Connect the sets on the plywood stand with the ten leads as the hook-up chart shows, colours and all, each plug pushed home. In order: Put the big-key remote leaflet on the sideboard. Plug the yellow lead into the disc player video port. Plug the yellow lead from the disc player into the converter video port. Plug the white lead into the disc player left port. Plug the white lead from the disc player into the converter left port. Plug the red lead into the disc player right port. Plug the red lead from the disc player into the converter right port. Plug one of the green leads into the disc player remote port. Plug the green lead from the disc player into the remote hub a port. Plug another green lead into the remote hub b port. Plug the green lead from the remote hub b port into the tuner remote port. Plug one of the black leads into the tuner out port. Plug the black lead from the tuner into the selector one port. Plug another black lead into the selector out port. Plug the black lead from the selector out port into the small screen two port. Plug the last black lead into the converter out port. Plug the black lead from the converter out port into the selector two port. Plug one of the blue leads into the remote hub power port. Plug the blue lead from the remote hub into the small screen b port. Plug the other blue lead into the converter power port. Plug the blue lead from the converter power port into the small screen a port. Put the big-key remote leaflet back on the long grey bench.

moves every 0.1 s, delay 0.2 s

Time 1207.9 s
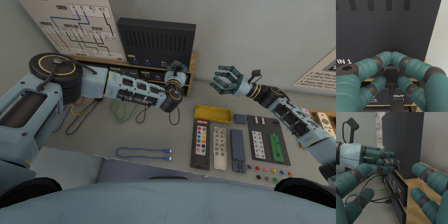C560 R550605353409491541541500591049t519467631i519533631m481533631r481467631e611590255 L512611369517521596598503482000t519503629i519494630m481485630r481514630e436560304 E500560

L500499504504499500500
L500499504504500500500
L500499505
hold
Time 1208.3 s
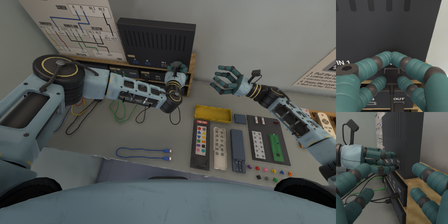C560 R550605353409491541541500591049t519467631i519533631m481533631r481467631e611590255 L512611369517518597598503483000t519503629i519494630m481485630r481514630e437561303 E500560

L499499506
hold
hold
hold
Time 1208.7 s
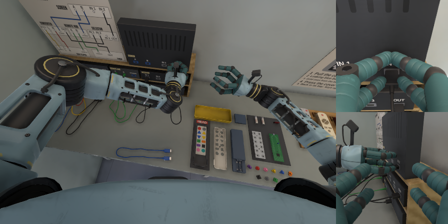C560 R551605353409491541541500591049t519467631i519533631m481533631r481467631e611590255 L512611369517517597598504482000t519503629i519494630m481485630r481514630e437561304 E500560

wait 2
L499500502
L499499503
L499499502
L499499501
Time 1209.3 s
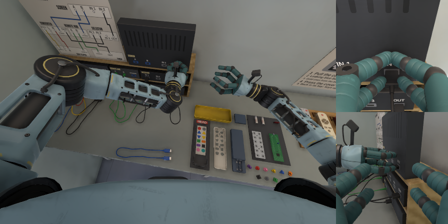C560 R550605354409491541541500591049t519467631i519533631m481533631r481467631e611590255 L512611369517517597598504482000t519503629i519494630m481485630r481514630e437561304 E500560

L499499500
L499499499
hold
L499499499
